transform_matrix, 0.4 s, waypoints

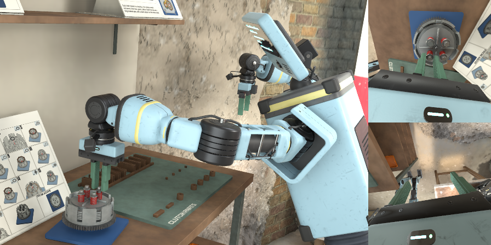R 417 -359 192, 0 0 -100, 11 -99 0, 100. L 468 589 126, 0 0 -100, 100 4 0, 19. Base. Camera -226 1566 602, 42 -88 -24, -89 -45 9
right matrix: 0.994 0.111 -0.001 0.417 0.111 -0.994 0.004 -0.359 0.000 -0.004 -1.000 0.192; gripper: 0.100
left matrix: -0.040 0.999 0.002 0.468 0.999 0.040 -0.001 0.589 -0.001 0.002 -1.000 0.126; gripper: 0.019
base: 0.000 0.000 0.000

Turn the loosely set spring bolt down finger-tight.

right matrix: 0.994 0.111 -0.002 0.417 0.111 -0.994 0.004 -0.359 -0.001 -0.004 -1.000 0.192
left matrix: -0.690 0.723 -0.003 0.468 0.723 0.690 -0.003 0.590 0.000 -0.005 -1.000 0.126
